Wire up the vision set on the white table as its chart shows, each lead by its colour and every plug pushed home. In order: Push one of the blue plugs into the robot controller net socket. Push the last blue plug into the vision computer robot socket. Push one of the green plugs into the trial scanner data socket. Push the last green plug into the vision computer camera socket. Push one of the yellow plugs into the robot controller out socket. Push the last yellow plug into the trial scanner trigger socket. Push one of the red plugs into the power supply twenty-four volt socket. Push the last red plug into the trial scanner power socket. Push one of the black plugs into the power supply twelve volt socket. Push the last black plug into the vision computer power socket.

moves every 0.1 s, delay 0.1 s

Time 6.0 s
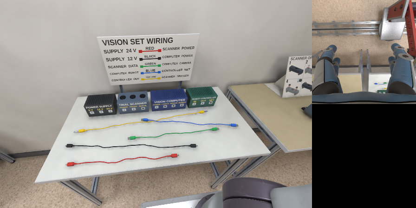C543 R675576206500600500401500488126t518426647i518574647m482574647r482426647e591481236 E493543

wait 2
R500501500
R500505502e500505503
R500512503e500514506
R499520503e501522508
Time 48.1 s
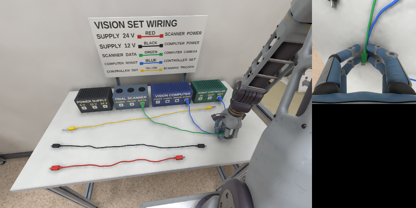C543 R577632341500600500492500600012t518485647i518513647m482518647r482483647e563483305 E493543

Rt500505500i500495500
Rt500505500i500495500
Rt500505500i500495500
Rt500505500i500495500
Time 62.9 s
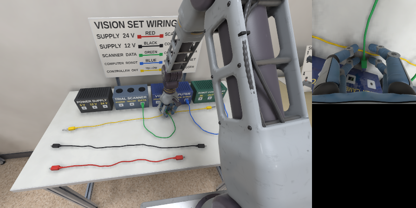C543 R513632379500600500415500448023t519480647i518519647m482519646r482481647e525495323 E493543

R498501503
Rt500505500i500495500m500496500r500504500
R499501501t500505500i500495500m500495500r500505500
Rt500505500i500495500r500502500
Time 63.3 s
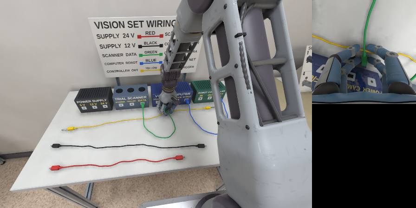C543 R512632381500600500415500448013t519485647i518514647m482516647r482485646e525495324 E493543

Rt500505500i500495500m500501500r500499500
Rt500505500i500495500m500501500r500499500
Rt500505500i500494500
Rt500506500i500494500
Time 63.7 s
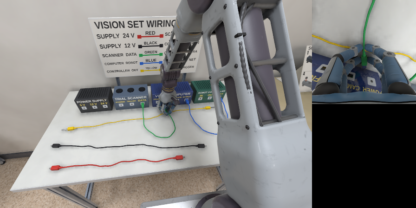C543 R512632381500600500415500448003t519491647i518509647m482515647r482485647e525495324 E493543

Rt500506499i500493499
Rt500504498i500496498m500498499r500502499
Rt500516492i500478489m500480492r500520492
R501501499t500527483i500463475m500464480r500536480
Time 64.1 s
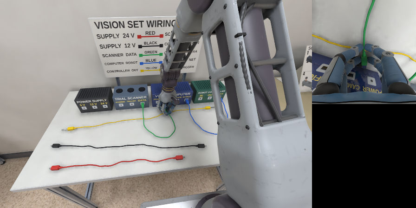C543 R512632381500600500415500448001t519491648i518509648m482515647r482485647e525495324 E493543

R501495497500503500500t500535476i500453463m500456469r500544469
R501488495500507500500i500454463
R502485494500512500500m500457470r500542470
R504487492500516499500i500459466
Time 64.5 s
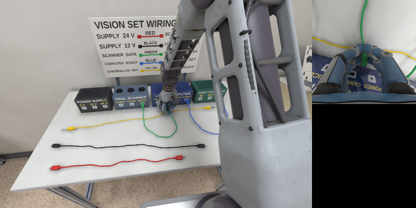C543 R512629379500600500411500454000t519494647i518504646m482513646r482488646e525494322 E493543

R506490491499518499500
R506492489499518500500
R508494489499517500500
R508496489499514500500
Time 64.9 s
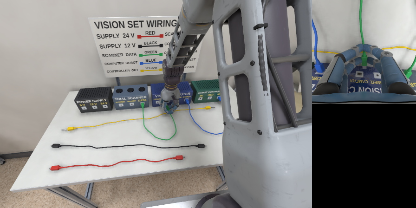C543 R515625375500600499402500478000t519494647i518504646m482513646r482488646e527490318 E493543

R505499494500508500500
hold
hold
R500500500
hold
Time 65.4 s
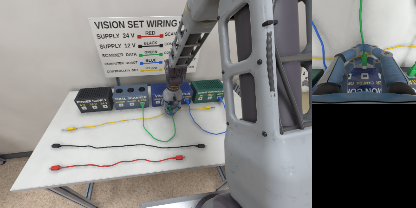C543 R516624373500600499401500488000t519494647i518504646m482513646r482488646e528488316 E493543

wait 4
R499500506499500500500
R498501512498500500500
R498501515498501499500
R498500515498501499500
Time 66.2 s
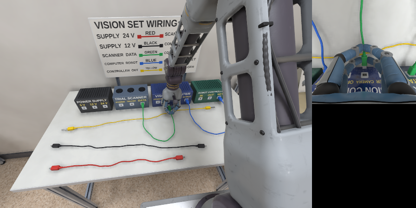C543 R516624375500600497401500488000t519493647i518504646m482513646r482488646e528489318 E493543

R498500513499500500500
R499500511
R499500509
R499501508
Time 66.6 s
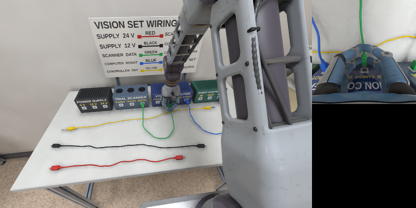C543 R515624381501600496401500489000t519493647i518504646m482513646r482488646e527492321 E493543

R499500507
R499500508
R499500507
hold
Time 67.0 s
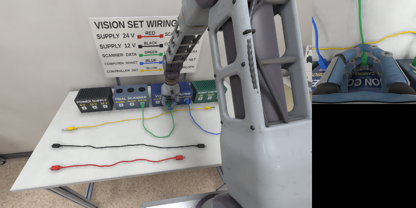C543 R515624384501600495401500489000t519494647i518504646m482513646r482488646e527494323 E493543

hold
R499501506
R499500509
R499500511
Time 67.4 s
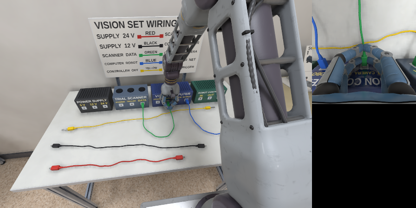C543 R515625384501600495401500489000t519494647i518504646m482513646r482488646e527494323 E493543

R499501513
R499501509
hold
R499501506
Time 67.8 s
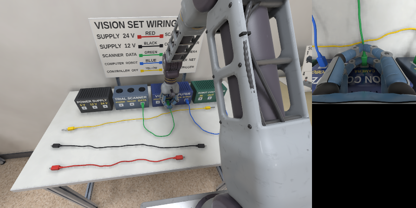C543 R515625386501600494401500489000t519494647i518504646m482513646r482488645e527495324 E493543

R500501503
R500501500
R500501499
R500501499
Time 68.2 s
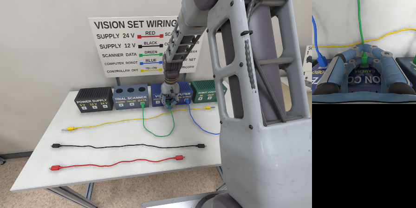C543 R515624385501600495401500489000t519494647i518504646m482513646r482488646e527494323 E493543

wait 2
R500501500t499529480i500463471m500461474r500538474
R500501501t500512491i500483488m500478488r500521489
Rt500492498i500509499m500501499r500498499
Rt500484500i500519501m500510501r500489501
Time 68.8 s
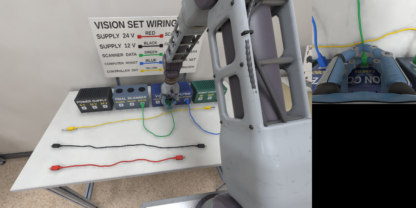C543 R515624385501600496401500489000t519492646i518504645m482513646r482487646e527494323 E493543

Rt500484501i500521502m500511501r500489501
R500498500t500489501i500515502m500511501r500489501
R502490497t500497500i500506500m500504500r500496500
R506481494500501500500i500501500
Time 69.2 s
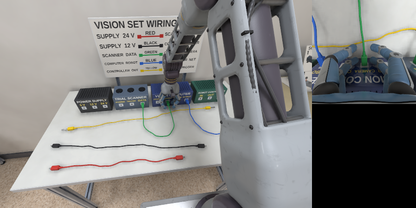C543 R515624385501600496401500489032t519476646i518524646m482524647r482476646e527494323 E493543

R517478493500504500500i500499500m500498500r500502500
R528480493500509500500
R533488495500518500500
R534495498500526501500
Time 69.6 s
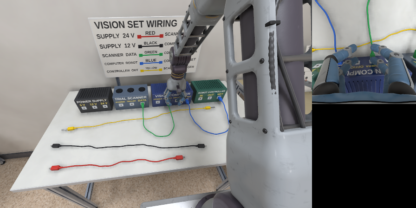C543 R524615382500600496400500499031t519476646i518523646m482523646r482477646e531488317 E493543

R534501500501530501500
R533502500501531500500
R532502500501531500500
R533503500501531500500
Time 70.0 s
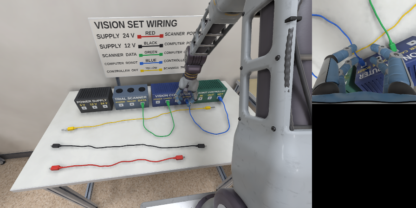C543 R538615382497600498409499542031t519476646i518523646m482523646r482477646e539487316 E493543

R533503501501531500500
R533503501501531500500
R533503500502532499500
R533503500502531499500
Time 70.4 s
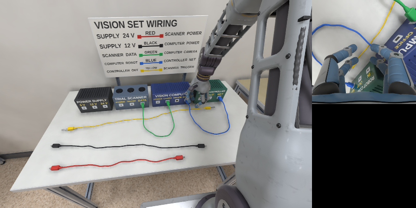C543 R552617382497600501438497578031t519476646i518523646m482523646r482477646e546487316 E493543

R532503501501530499500
R532503501501528499500
R529503500501520499500
R523502500500511500500
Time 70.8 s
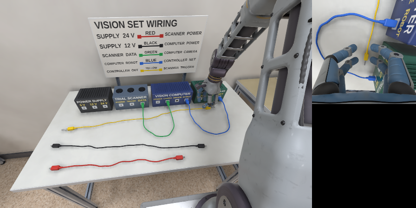C543 R566618382499600504476496597031t519476646i518523646m482523646r482477646e553487315 E493543

R513501500500504500500
hold
R500500500
hold
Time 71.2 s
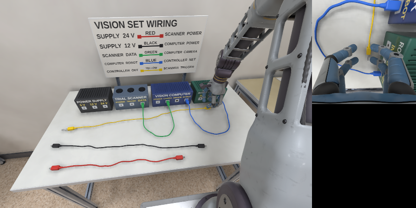C543 R571618382499600504482496598031t519476646i518523646m482523646r482477646e556488316 E493543

R499502501t500501500i500499500m500499500r500501500
R499509504499502500500t499500500
R499517509499504500500t500508497i500488496m500487496r500512496
R500524510499504499500t500501500i500499500m500499500r500501500
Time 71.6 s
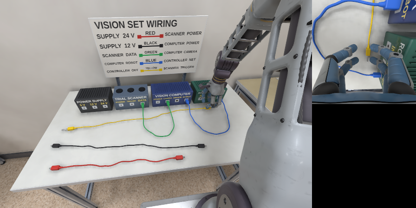C543 R571622384499600503485497599026t518478646i518520646m482520646r482480646e556491319 E493543

R500527508499504499500t500501500i500499500m500498500r500501500
R499523505499503500500t500510497i500486495m500486495r500514495
R500515502t500499501i500501501m500501501r500499501
R500508500t500501502i500500502r500500502
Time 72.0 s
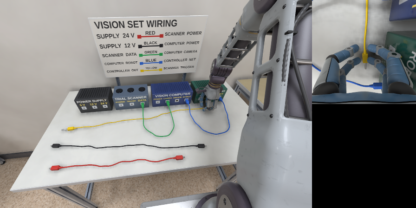C543 R570631386500600502489498599012t518485644i518512643m482512644r482487644e557496325 E493543

R500507499t500500502i500502503r500494503
Ri500498501
Rt500505500i500496500
Rt500504500i500496500
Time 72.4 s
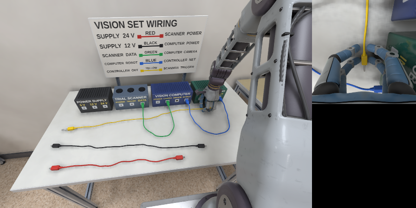C543 R570633386500600502489498599013t518485646i518514646m482518646r482483646e557497326 E493543

Rt500504500i500496500
Rt500504500i500496500
Rt500504500i500496500
Rt500504500i500496500
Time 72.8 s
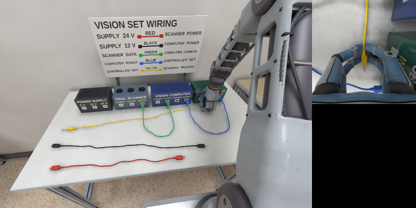C543 R570633386500600502489498599004t518490646i518510646m482518646r482483646e557497326 E493543

Rt500504500i500495500
Rt500505500i500495500
Ri500494499
Rt500503499i500497499m500499500r500501500
Rt500515493i500479489m500481493r500519493
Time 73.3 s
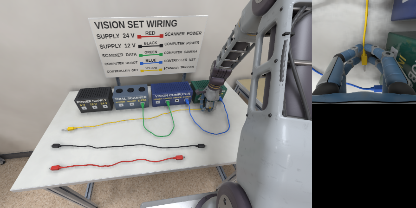C543 R570632386499600502489498599002t518491648i518509648m482519646r482482646e557497326 E493543

Rt500527484i500463475m500465481r500535481
Rt500534477i500455464m500458472r500541472
Ri500455464
Ri500456465r500539474
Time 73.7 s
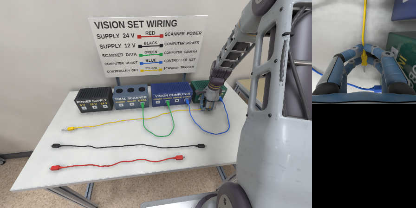C543 R570632386499600502489498599000t519493646i518504646m482513645r482488644e557497326 E493543

Ri500459468m500461474
R501500499
R502493496
R503486492500498500500
R504486492500488500500
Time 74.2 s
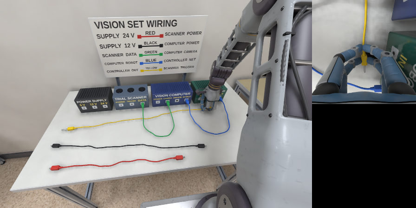C543 R571631386499600502489498599000t518492647i518504645m482513645r482488644e557496325 E493543

R505491493500477500500
R506494495499471500500
R506495496499469500500
R506496497500468500500
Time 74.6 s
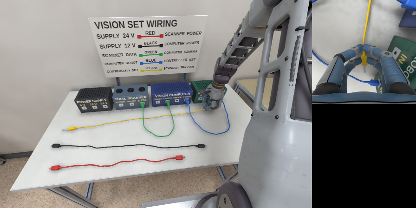C543 R573627382499600501456499590000t518492647i518504645m482513645r482488644e558493321 E493543

R506496497500468500500
R507497497499469500500
R507498498499469500500
R507499498500468500500
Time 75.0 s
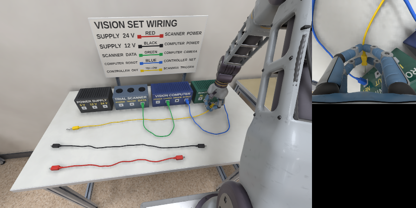C543 R575625381499600500424499565000t519492647i518504645m482513645r482488644e559493320 E493543

R507499497500468500500
R507499497500469500500
R508499498500469500500
R509499497499471500500
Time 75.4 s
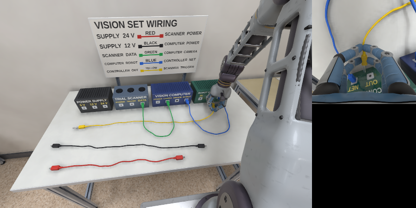C543 R578625380499600499403499523000t519492647i518504645m482513645r482488644e561492320 E493543

R509499497499475500500
R505499498500485500500
R502500499
hold
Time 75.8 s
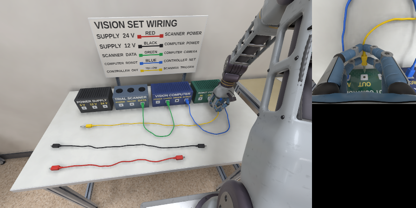C543 R582624379499600498401499488000t519492647i518504645m482513645r482488644e562492319 E493543

hold
hold
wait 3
R500499507498500500500
R500499513496500501500
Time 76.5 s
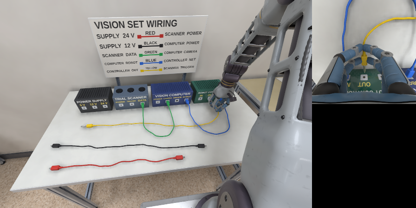C543 R582624379499600498401499488000t519492647i518504645m482513645r482488644e562492319 E493543

R500500514
R499500511
R499500510
R499500509
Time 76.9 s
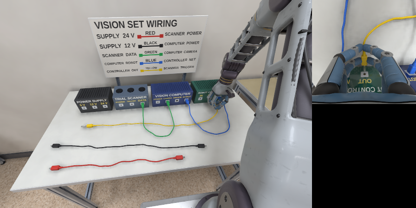C543 R582624384498600495401498488000t519492647i518504645m482513645r482488644e562496323 E493543

R499500508
R499501508
hold
R500500502
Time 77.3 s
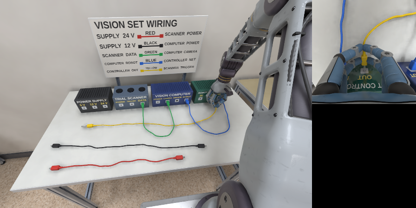C543 R581624388498600494401498488000t519492647i518504645m482513645r482488644e562498325 E493543

hold
hold
R499499503
R499499506
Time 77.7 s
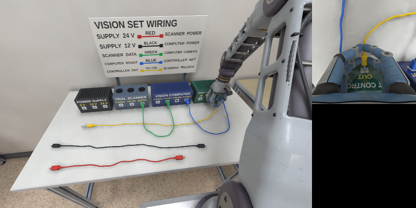C543 R581624388498600494401498488000t519492647i518504645m482513645r482488644e562498325 E493543

R499500508
R499500508
R499500507
R499500508
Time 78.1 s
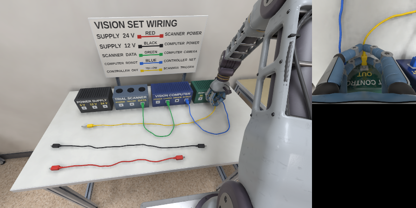C543 R581624390498600494401498488000t519492647i518504645m482513645r482487645e562499326 E493543

R499500510
R499499511
R499500511
R499500510
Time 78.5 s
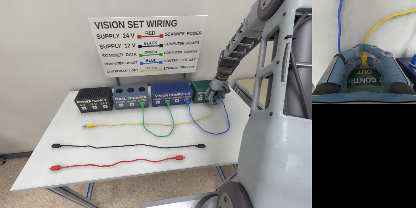C543 R581624393498600494401498488000t519492647i518504645m482513645r482488645e562500328 E493543

hold
hold
R500500504
R500500501
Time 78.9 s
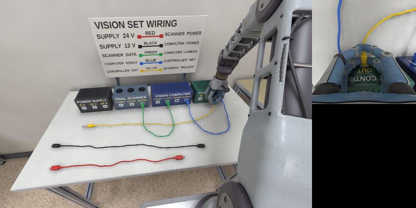C543 R580624393498600493401498488000t519492647i518504645m482513645r482487645e562501328 E493543

R500500499
R500500497
hold
hold
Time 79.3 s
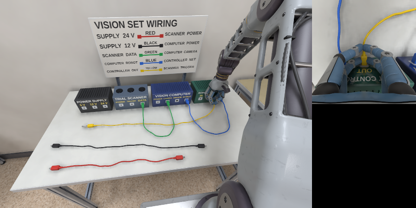C543 R581624393499600495401498488000t519492647i518504645m482512645r482487645e562500327 E493543

R500500499i500460468r500539474
R500500500t499523485i500471480m500471483r500530483
Rt499502495i500497495m500492496r500508496
Rt499487499i500517501m500508501r500492501
Rt499485500i500520502m500511502r500490502
R500498499t500485501i500522503m500512502r500489502
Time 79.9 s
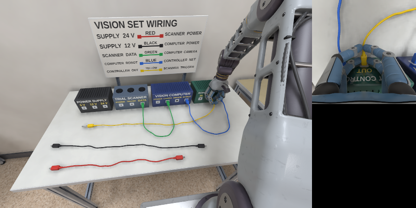C543 R581624393498600495401498488001t519489645i518506644m482514645r482485645e562500328 E493543

R499490497t500494500i500510501m500507501r500493501
R496481493t500499500i500502500m500502500r500498500
R485476489500499500500r500501500
R472476487500498500500m500499500
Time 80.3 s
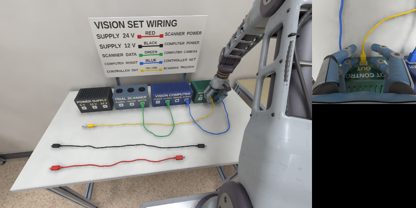C543 R580620391498600495401498488033t518476646i518525646m482524646r482476647e561497325 E493543

R457483487500495500500t500501500
R446491487500492500500
R439496488500488500500
R438497488500484501500
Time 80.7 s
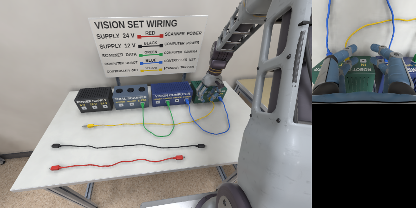C543 R563613386499600495402498481031t518477646i518523646m482523646r482477647e551489318 E493543

R437498489500481501500
R437498488500481500500
R437498488500481500500
R438498488501481501500
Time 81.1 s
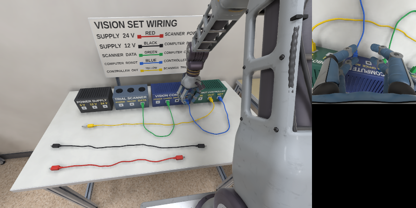C543 R532612380501600495411499454030t518477646i518523646m482523646r482477647e535485313 E493543

R438499489501481501500
R438499488500480501500
R438500488500480501500
R438501487501481501500
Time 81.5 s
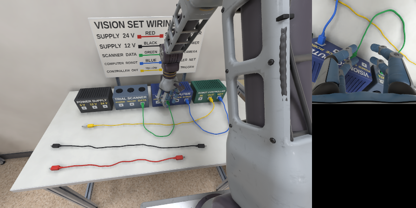C543 R509611376502600497426499433030t518477646i518523646m482523646r482477647e526485311 E493543

R438503487501481501500
R438504487500481501500
R438505486500481501500
R438506486500481502500
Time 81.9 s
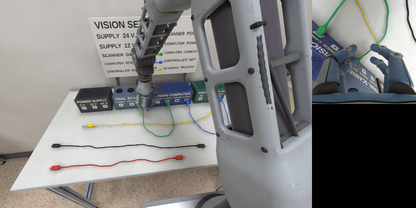C543 R482612371502600498448499414030t518477646i518523646m482523646r482477647e512487309 E493543

R439506486500481502500
R439506486501481501500
R438506485501481501500
R438506486500481501500
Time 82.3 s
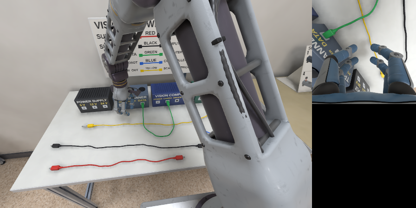C543 R455614365502600499475500403030t518477646i518523646m482523646r482477647e499492308 E493543

R440506487500483502500
R443506487500486502500
R450505488500490501500
R458504490500494500500
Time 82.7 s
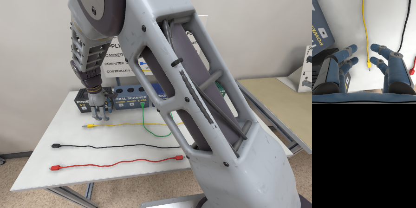C543 R430617359500600500500500400030t518477646i518523646m482523646r482477647e485500306 E493543

R468503493500497501500
R477502495
R488501497
hold
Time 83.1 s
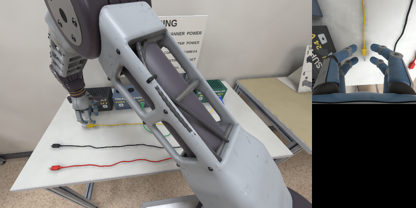C543 R415618356500600500506500400030t518477646i518523646m482523646r482477647e477506305 E493543

hold
hold
R501509501500499500500t500503500i500497500m500497500r500503500
R502519501i500495499m500495499r500506499
